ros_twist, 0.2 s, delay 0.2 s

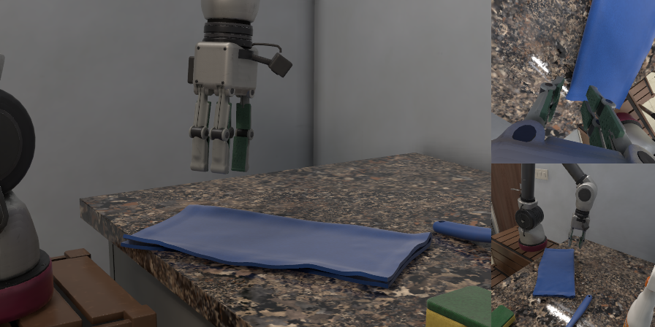R 265 -404 80, -9 13 -99, -55 82 16, 42. Camera -669 65 308, 86 -46 -22, -48 -88 -1

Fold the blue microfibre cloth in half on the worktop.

twist: {linear: {x: -0.016, y: -0.004, z: -0.026}, angular: {x: 0.00, y: 0.00, z: 0.00}}
gripper: {position: 0.042}
